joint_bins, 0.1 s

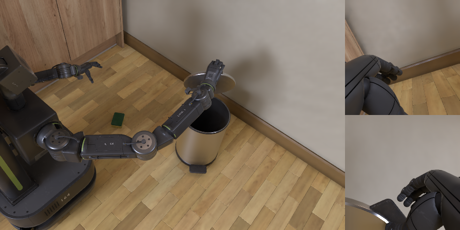R joints 94 55 -79 53 -28 21 106, 743 -419 602, 83 17 -53, 48 26 84, 35, tips 14 16 104, 18 64 105, 3 64 105, -11 64 102, -23 66 92. L joints 18 44 -30 121 7 -59 71, 550 193 285, 45 -28 -85, -89 -26 -38, 81, tips 13 10 103, 18 -89 104, 3 -90 105, -11 -90 102, -24 -88 86. Torso joints 76. Camera -171 -857 1518, 51 35 -79, 65 -76 8

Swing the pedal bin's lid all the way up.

131 117 124 118 123 124 127 109 128 128 128 128 128 128 128 128 128 128 128 128 128 128 128 128 128 128 128 128 128 128 255 128 128 128 128 128 128 128 128 128 128 128 128 128 128 128 128
